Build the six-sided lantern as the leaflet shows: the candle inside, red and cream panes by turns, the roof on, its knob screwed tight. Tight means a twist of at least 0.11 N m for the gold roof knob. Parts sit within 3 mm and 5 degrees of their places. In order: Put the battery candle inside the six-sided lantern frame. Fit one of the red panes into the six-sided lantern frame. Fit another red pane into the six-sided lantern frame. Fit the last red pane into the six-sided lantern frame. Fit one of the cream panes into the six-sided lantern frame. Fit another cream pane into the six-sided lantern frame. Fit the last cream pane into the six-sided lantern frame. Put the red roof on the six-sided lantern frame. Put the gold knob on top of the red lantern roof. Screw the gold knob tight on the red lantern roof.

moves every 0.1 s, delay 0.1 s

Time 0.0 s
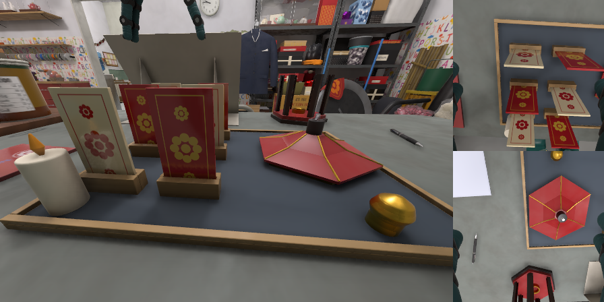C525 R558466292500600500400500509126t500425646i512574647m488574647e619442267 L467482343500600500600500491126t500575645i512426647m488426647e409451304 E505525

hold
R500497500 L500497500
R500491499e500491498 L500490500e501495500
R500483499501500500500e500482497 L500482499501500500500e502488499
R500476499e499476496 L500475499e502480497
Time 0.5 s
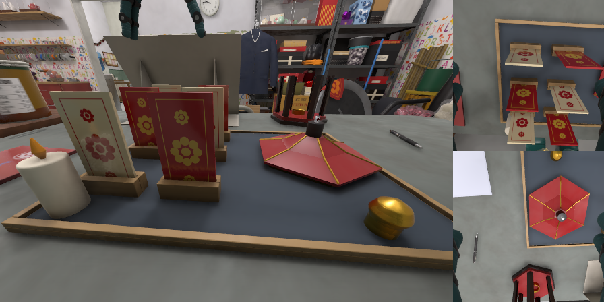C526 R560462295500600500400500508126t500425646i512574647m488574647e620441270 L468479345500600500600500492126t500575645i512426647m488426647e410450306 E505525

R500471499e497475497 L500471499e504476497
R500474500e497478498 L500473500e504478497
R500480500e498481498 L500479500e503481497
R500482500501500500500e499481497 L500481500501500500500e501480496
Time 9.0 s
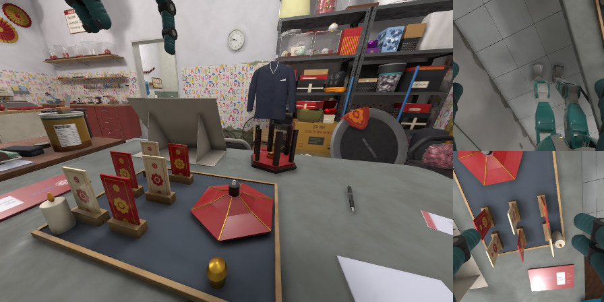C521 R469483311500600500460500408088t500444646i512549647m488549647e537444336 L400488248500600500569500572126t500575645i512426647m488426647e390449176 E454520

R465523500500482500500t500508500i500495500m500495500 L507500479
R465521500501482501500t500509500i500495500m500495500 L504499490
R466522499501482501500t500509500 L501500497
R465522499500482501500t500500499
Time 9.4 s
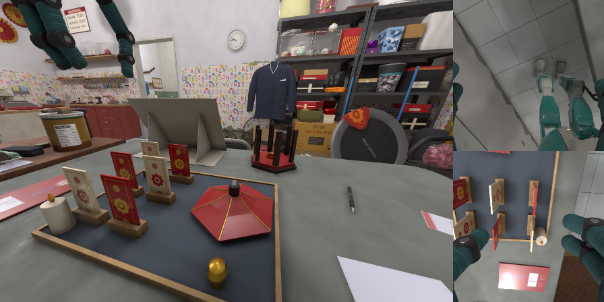C521 R454492311500600500486500401070t500454646i512540647m488540647e523449334 L403488238500600501569500572126t500575645i512426647m488426647e391448166 E454520

R465522500500482501500t500512498i500488498m500488498
R465522500500482500500t500502500i500498500m500498500
R465522499500482500500t500515499i500491499m500491499
R465522498500482501500t500499501i500505501m500505501
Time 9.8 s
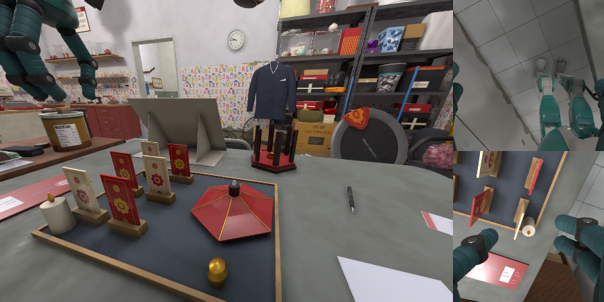C521 R439502310501600499513499401053t500463645i512532646m488532646e510455329 L403488238500600500569500572126t500575645i512426647m488426647e391448166 E454520

R465523498501482501500
R465525499501482501500
R466529500500483501500i500503500m500503500
R472536500500486501500
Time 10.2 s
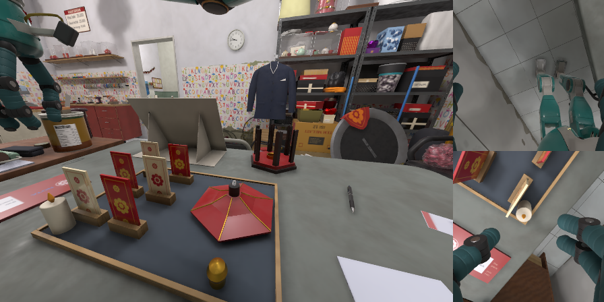C521 R424512310500600500539500408057t500462646i512536647m488536647e497460321 L403488238500600500569500572126t500575645i512426647m488426647e391448166 E454520

R479540500501489501500
R488534500501494501500
R495525500
R499512500500499500500
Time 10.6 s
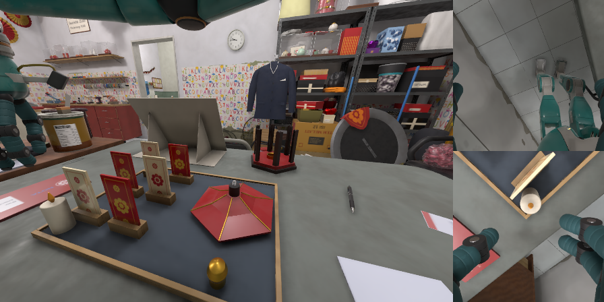C521 R414527310500600500553500415059t500462646i512538647m488538647e489469314 L403488238500600500569500572126t500575645i512426647m488426647e391448167 E454520

hold
R500500500
hold
R500502500t500501500i500499500m500499500
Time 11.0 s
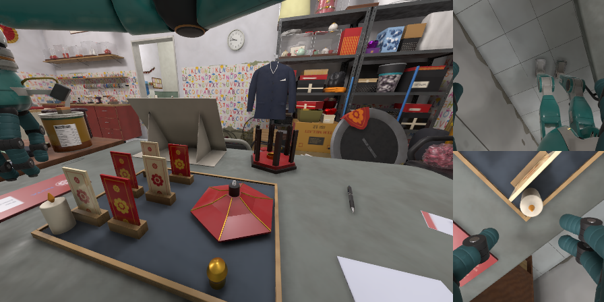C521 R414530310500600500554500416059t500462646i512538647m488538647e489470314 L403488238500600500569500572126t500575645i512426647m488426647e391448166 E454520

R501509499t500505499i500497499m500497499
R501519499500501501500t500501500i500499500m500499500
R502528499i500499500m500499500
R503534500
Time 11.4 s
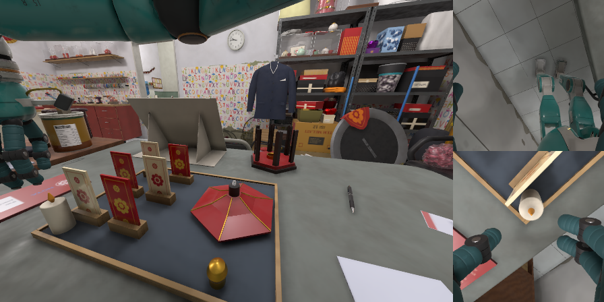C521 R414536309500600500553500415055t500464646i512536646m488536646e489473314 L403488238500600500569500572126t500575645i512426647m488426647e391448166 E454520

R503537500t500499500
R502537501
R501529501
R500519501
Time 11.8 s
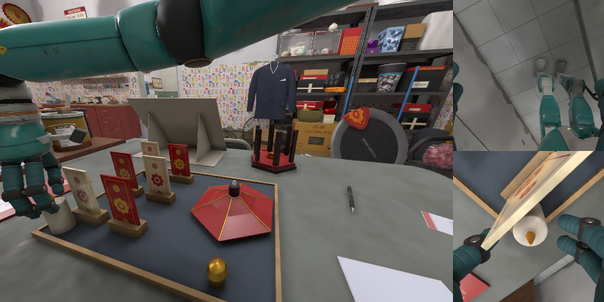C521 R416551310500600500553500415056t500463646i512536647m488536647e490481314 L403488238500600500569500572126t500575645i512426647m488426647e391448166 E454520

R500510500
hold
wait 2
Rt500504500i500496500m500496500
Rt500505500i500495500m500495500
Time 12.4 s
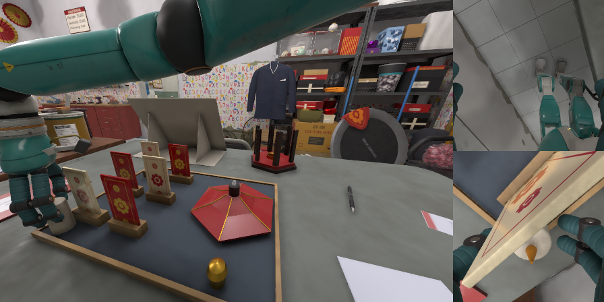C521 R416555310500600500553500416056t500463646i512536647m488536647e489483313 L403488238500600500569500572126t500575645i512426647m488426647e391448166 E454520

Rt500505500i500495500m500495500
Rt500505500i500495500m500495500
Rt500505500i500495500m500495500
Rt500506500i500495500m500495500
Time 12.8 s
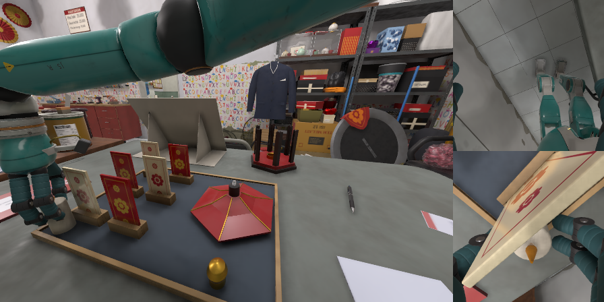C521 R416555310500600500553500415044t500469646i512530647m488530647e489483313 L403488238500600500569500572126t500575645i512426647m488426647e391448166 E454520

Rt500506500i500495500m500495500
Rt500506500i500495500m500495500
Rt500506500i500495500m500495500
Rt500506500i500495500m500495500
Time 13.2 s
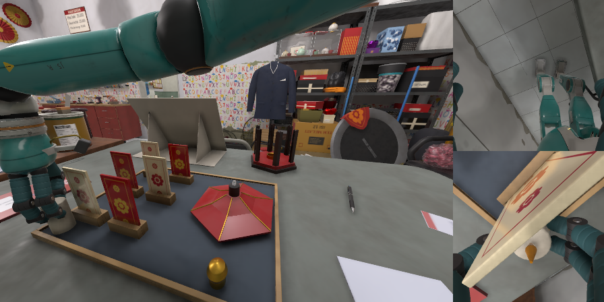C521 R416555310500600500553500415031t500476646i512524647m488524647e489483313 L403488238500600500569500572126t500575645i512426647m488426647e391448166 E454520

Rt500503499i500498499m500498499
Rt500508497i500494498m500494498
Rt500513495i500491497m500490497
Rt500513495i500490497m500490497
Rt500513495i500489497m500489497
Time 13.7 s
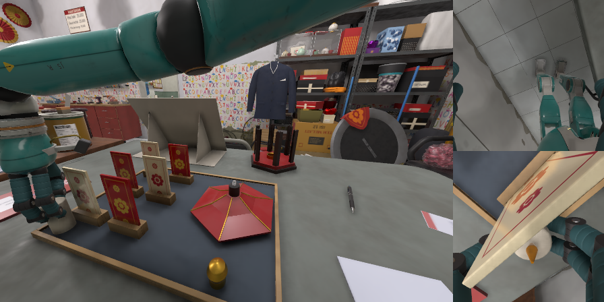C521 R416555310500600500553500415028t500478645i512523647m488523647e489483313 L403488238500600500569500572126t500575645i512426647m488426647e391448166 E454520

hold
hold
R499491499
R499479499
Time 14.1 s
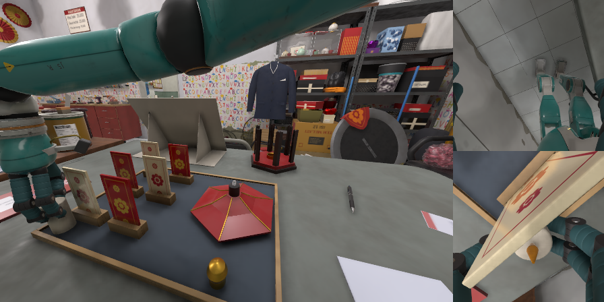C521 R416555310500600500553500415027t500479645i512523646m488523647e489483313 L403488238500600500569500572126t500575645i512426647m488426647e391448166 E454520

R500464499
R500455499
R500448500
R501446501
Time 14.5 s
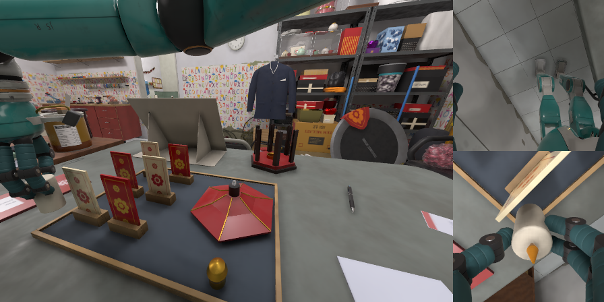C521 R415539309499600500553500415027t500479645i512523646m488523647e490476315 L403488238500600500569500572126t500575645i512426647m488426647e391448166 E454520

R506446505
R513450510
R525462518500501499500
R535476524
